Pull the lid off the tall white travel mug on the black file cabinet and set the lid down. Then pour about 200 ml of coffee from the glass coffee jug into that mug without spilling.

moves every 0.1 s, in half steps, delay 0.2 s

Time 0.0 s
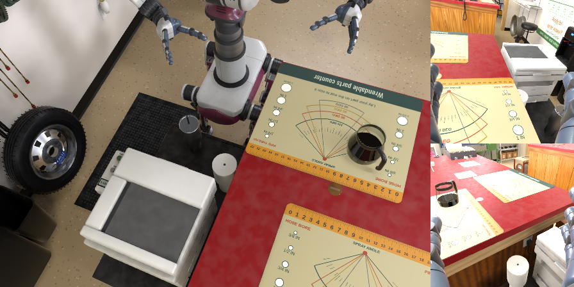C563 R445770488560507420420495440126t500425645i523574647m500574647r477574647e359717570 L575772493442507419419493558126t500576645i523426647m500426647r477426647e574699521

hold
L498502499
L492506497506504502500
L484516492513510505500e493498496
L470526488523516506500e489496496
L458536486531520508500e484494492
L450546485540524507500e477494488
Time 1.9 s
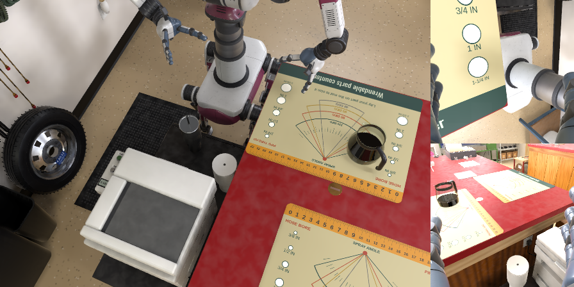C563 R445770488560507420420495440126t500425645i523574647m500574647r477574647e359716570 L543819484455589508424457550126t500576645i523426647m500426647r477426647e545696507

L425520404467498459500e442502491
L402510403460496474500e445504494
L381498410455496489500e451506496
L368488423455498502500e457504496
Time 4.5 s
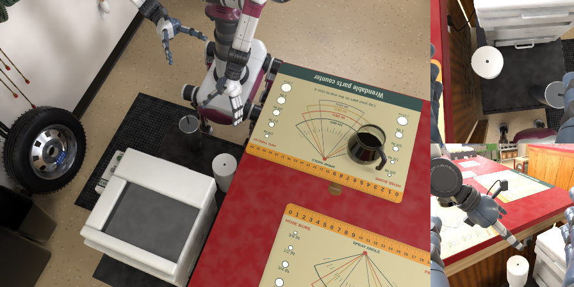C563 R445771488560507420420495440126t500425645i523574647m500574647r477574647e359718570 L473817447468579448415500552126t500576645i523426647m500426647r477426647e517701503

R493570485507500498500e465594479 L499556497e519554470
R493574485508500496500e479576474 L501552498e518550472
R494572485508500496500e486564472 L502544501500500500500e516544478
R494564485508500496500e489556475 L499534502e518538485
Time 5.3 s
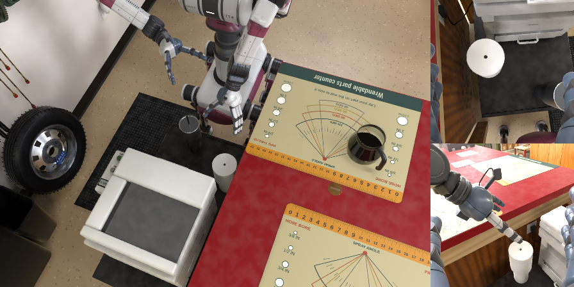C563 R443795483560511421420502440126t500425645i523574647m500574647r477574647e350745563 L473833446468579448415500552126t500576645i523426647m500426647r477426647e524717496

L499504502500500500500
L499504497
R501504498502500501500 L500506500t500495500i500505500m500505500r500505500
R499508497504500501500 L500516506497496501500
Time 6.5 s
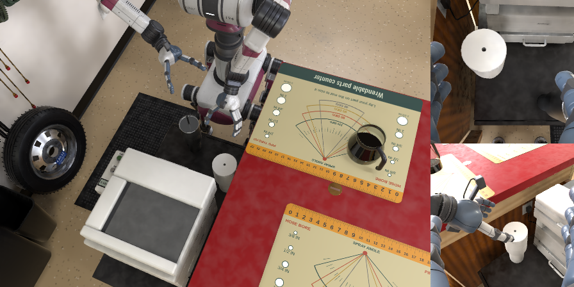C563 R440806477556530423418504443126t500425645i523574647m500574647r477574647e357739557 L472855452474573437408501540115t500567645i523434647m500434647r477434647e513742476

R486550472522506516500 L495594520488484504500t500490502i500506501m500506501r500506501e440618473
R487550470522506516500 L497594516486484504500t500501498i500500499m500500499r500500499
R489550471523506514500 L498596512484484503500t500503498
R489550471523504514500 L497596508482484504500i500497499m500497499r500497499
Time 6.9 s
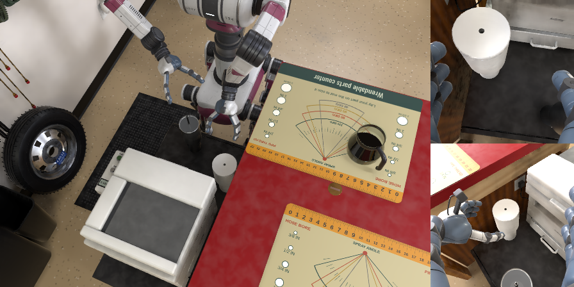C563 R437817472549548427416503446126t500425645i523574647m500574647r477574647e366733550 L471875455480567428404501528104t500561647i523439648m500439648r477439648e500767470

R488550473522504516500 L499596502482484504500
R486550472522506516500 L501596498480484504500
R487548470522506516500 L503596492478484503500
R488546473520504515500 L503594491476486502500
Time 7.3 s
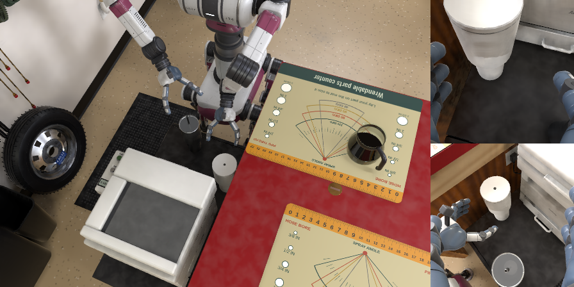C563 R434828466540564435414503449126t500425645i523574647m500574647r477574647e378731542 L471895456488556418401501516111t500565645i523436647m500436647r477436647e493795472

R489542475519504513500 L504588489478488503500
R492536480515504512500 L504578489480488502500
R493530483511504510500 L501564490482490502500
R496522488508502507500 L501546492489494502500
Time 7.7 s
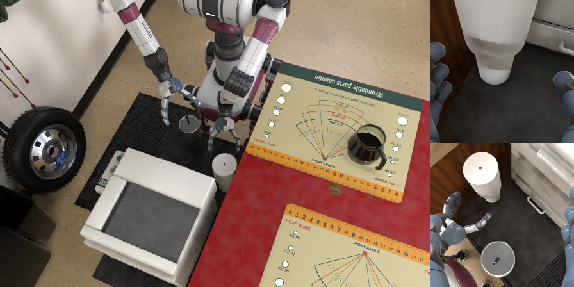C563 R432838460532576444412502453126t500425645i523574647m500574647r477574647e389731534 L472914454496542409400501505112t500565645i523436647m500436647r477436647e491820481

R496514492507502504500 L502530494494496500500
hold
hold
hold
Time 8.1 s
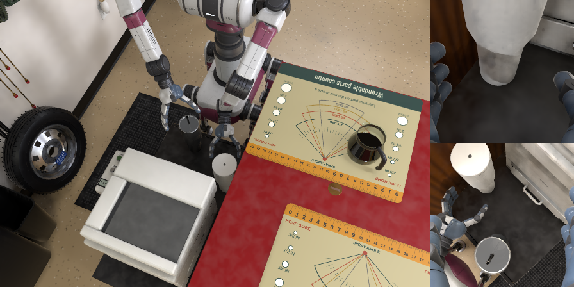C563 R431842458528581448411501454126t500425645i523574647m500574647r477574647e394732531 L472923453500534406400500500112t500565645i523436647m500436647r477436647e491829486

hold
hold
hold
L498500499
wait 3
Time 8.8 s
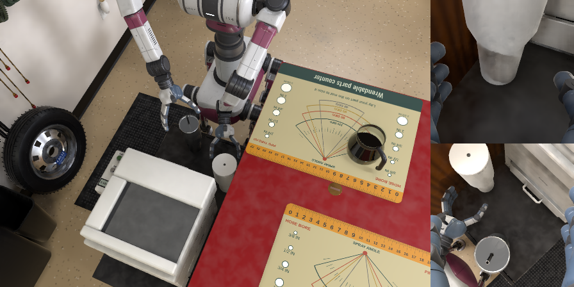C563 R431842458527581448411501454126t500425645i523574647m500574647r477574647e394731532 L472923453500534406400500500112t500565645i523436647m500436647r477436647e491829486

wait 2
Re491502501
hold
Re487506500
hold
Re487508500
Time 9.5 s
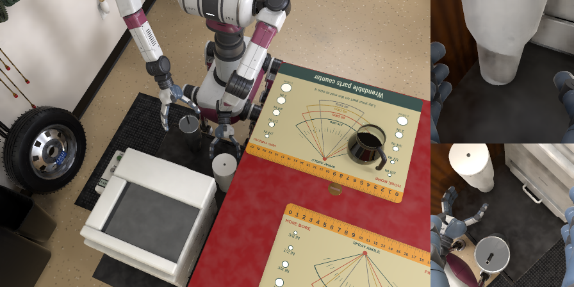C563 R431842458527581448411501454126t500425645i523574647m500574647r477574647e392732532 L472923453500534406400500500112t500565645i523436647m500436647r477436647e491829486

hold
R500500500e482508502
Re478512501
Re474514502
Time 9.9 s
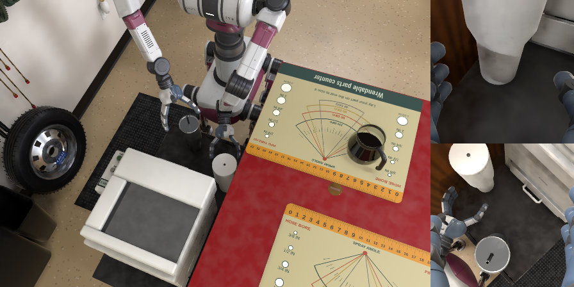C563 R431842458527581448411501454126t500425645i523574647m500574647r477574647e390733532 L472923453500534406400500500112t500565645i523436647m500436647r477436647e491829486

Re468520502
Re454526505
R506504496 L499504496
R515510493e480532489 L500508487
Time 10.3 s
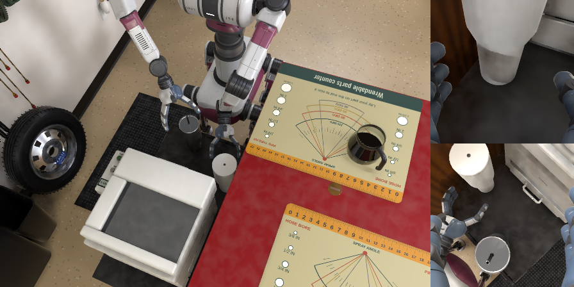C563 R431842458527581448411501454126t500425645i523574647m500574647r477574647e383737533 L472923453500534406400500500112t500565645i523436647m500436647r477436647e491829486

R530520487e493538478 L501512477
R538528481498502499500e507540468 L500516468
R551534475498504499500e521544463 L500522458
R560540472e529552457 L502526450
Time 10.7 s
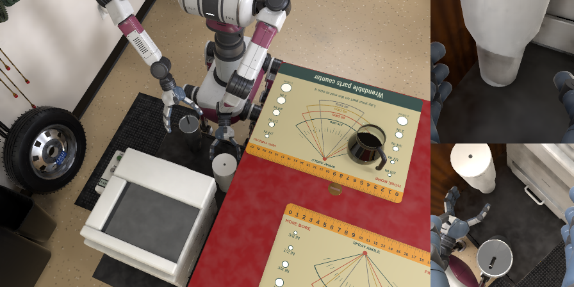C563 R435845456527581448411501454126t500425645i523574647m500574647r477574647e382744528 L472925449500534406400500500112t500565645i523436647m500436647r477436647e492830487

R565544470500504500500e538554456 L501528448
R566546468e547556457 L500528449500502500500
R568546468497504501500e550556460 L503528454
R565544470497504501500e552554465 L503524461
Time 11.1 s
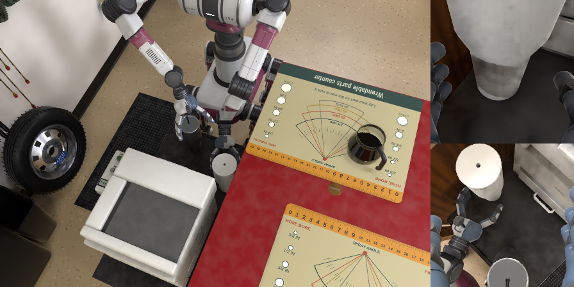C563 R448854450526581448410501457126t500425645i523574647m500574647r477574647e390755519 L472930439500534406400500500112t500565645i523436647m500436647r477436647e495835490

R558538473498504499500e548548472 L500518468
R548532476e543540479 L499514472
R538526481500502500500e535532484 L500512477
R528518486e527522490 L501510484
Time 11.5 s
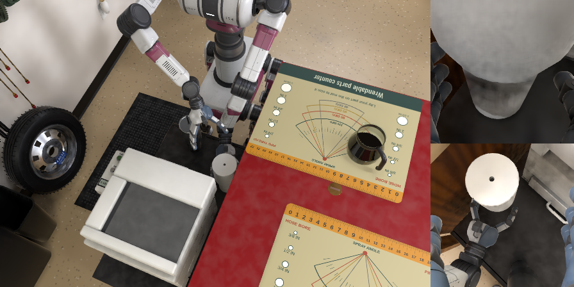C563 R461863444524581447409500459126t500425645i523574647m500574647r477574647e401765513 L472935430499534406400500501112t500565645i523436647m500436647r477436647e497841493

R515510494 L501506490
hold
hold
hold
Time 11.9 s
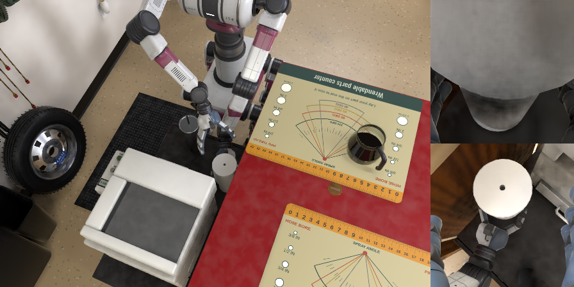C563 R466866441524581447408500460126t500425645i523574647m500574647r477574647e405768511 L472937427499534406400500501112t500565645i523436647m500436647r477436647e498843495

hold
R500500500 Lt500493500i500505500m500505500r500505500
hold
Li500505500m500505500r500505500
Li500505500m500505500r500505500
Li500505500m500505500r500505500
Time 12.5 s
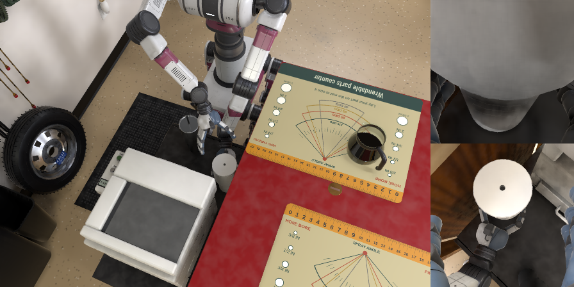C563 R466866441524581446408500460126t500425645i523574647m500574647r477574647e405768511 L472937427499534406400500501100t500559645i523442647m500442647r477442647e498843495

Lt500499500i500505500m500505500r500505500
Lt500498500i500505500m500505500r500505500
Lt500497500i500505500m500505500r500505500
Lt500496500i500505500m500505500r500505500
Lt500496500i500505500m500505500r500505500
Lt500496500i500505500m500505500r500505500
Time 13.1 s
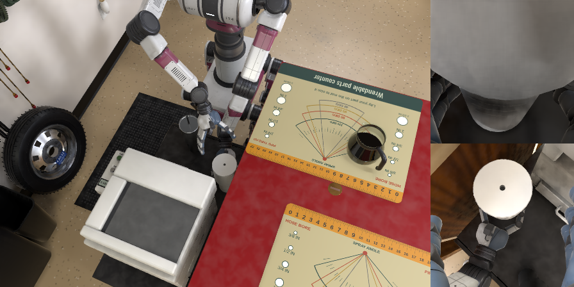C563 R466866441524581446408500460126t500425645i523574647m500574647r477574647e405768511 L472937427499534406400500501090t500557645i523449646m500449646r477449646e498843495

Lt500496500i500505500m500501500r500505500
Lt500495500i500505500r500500501
Lt500495500i500505500m500499500r500499500
Lt500495500i500500501
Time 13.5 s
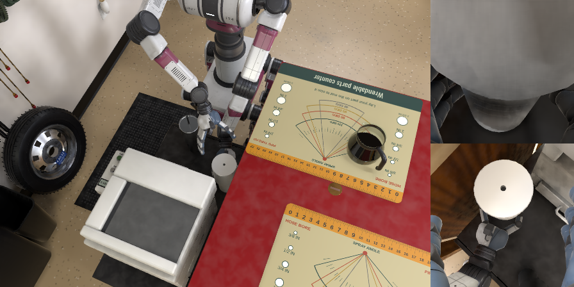C563 R466866441524581446408500460126t500425645i523574647m500574647r477574647e405768511 L472937427499534406400500501083t500552645i523454646m500452646r477453647e498843495

Lt500495500
Lt500494500i500504500m500504500r500503500
Lt500485500i500511499m500509500r500508500
Lt500476498i500516499m500514500r500513500
Lt500475497r500513499
Lt500474496i500517498m500514499r500514499
Lr500513499
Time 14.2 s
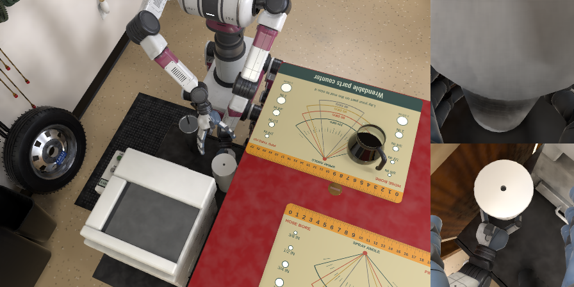C563 R466866441524581446408500460126t500425645i523574647m500574647r477574647e405768511 L472937427499534406400500501076t500548645i523455647m500454647r477455647e498842494

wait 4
Ri500501500r500501500
Ri500507497r500507497
Ri500516492r500516492
Ri500518490r500518490
Ri500520487r500520487
Ri500514490r500514490
Ri500510492r500510492
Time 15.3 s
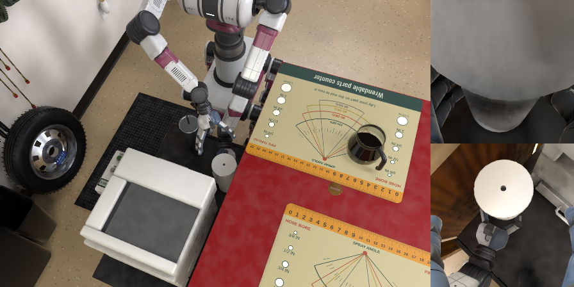C563 R466866441524581446408500460126t500425645i523590639m500574647r477590639e405768511 L472937427499534406400500501076t500548645i523455647m500454647r477455647e498842494

hold
hold
Re494508500
Re470530500
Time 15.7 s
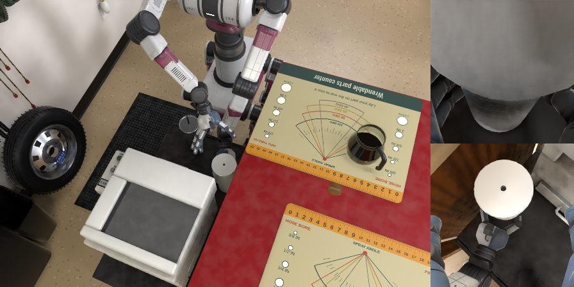C563 R466866441524581446408500460126t500424645i523602630m500574647r477602630e405768511 L472937427499534406400500501076t500548645i523455647m500454647r477455647e498842494

Re453554501
Re450566504
R501500498e455572508
Re461576510
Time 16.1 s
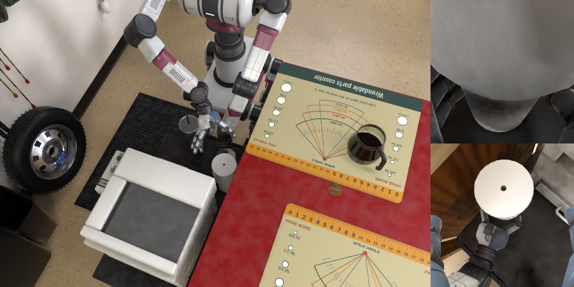C563 R466866441524581447408500460126t500424645i523603629m500574647r477603629e397777512 L472937427499534406400500501076t500548645i523455647m500454647r477455647e498842494

R501504498e469572510
R500512494e487550506
R505520487e506530500
R509530480
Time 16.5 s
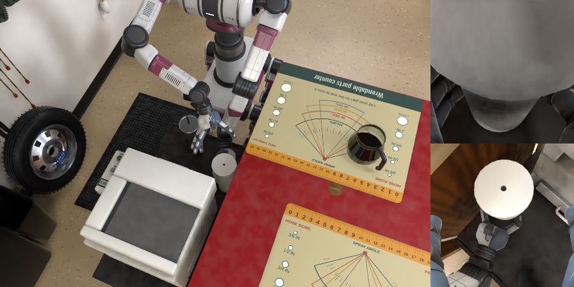C563 R466867441524581447408500460126t500424645i523603629m500574647r477603629e391791514 L472937427499534406400500501076t500548645i523455647m500454647r477455647e498842494

R511542474
R513552468
R515558467
R513554468497502501500
